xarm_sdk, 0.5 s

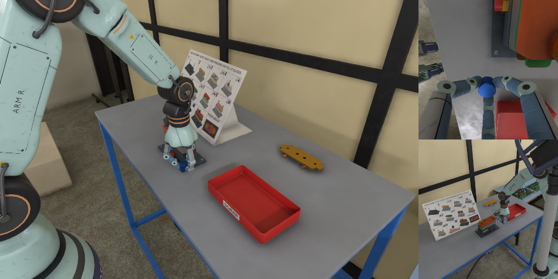R 400 136 61, 0 0 -100, 92 -38 0, 19, tips 0 -19 146, 14 8 145, -15 9 145. Base. Camera 185 -496 568, 37 76 -53, 89 -46 -4
arm.set_servo_cartesian([399.8, 136.5, 61.4, 180.0, 0.0, 67.6])
arm.set_gripper_position(114)
arm.move_thumb(0.0, -18.7, 145.7)
arm.move_index(13.8, 8.5, 144.8)
arm.move_middle(-15.1, 9.2, 145.3)
base.move(0.0, 0.0, 0.0)

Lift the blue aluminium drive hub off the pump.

arm.set_servo_cartesian([398.2, 128.1, 15.0, 179.7, 0.2, 67.6])
arm.set_gripper_position(0)
arm.move_thumb(-0.5, -3.2, 137.3)
arm.move_index(-1.7, -3.6, 133.8)
arm.move_middle(2.5, -3.3, 133.3)
base.move(-0.2, -0.2, 0.0)
